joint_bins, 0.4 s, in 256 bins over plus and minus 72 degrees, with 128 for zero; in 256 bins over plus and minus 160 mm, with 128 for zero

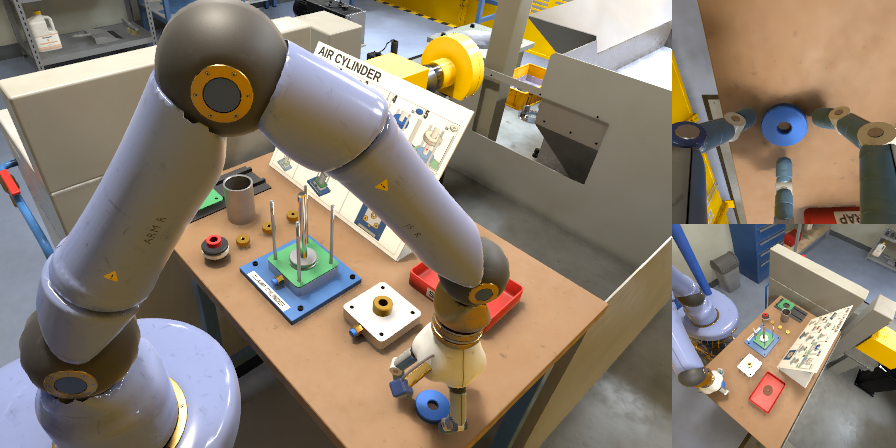R joints 37 26 -3 114 2 40 -95, 383 -259 24, 0 0 -100, 59 81 0, 61, tips 0 -39 146, 34 19 147, -33 19 147. Torso joints 503. Base. Camera 1 -407 646, 57 52 -64, 69 -72 3

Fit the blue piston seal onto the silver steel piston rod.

128 129 128 128 128 127 128 109 128 128 128 128 128 128 128 128 128 128 128 128 128
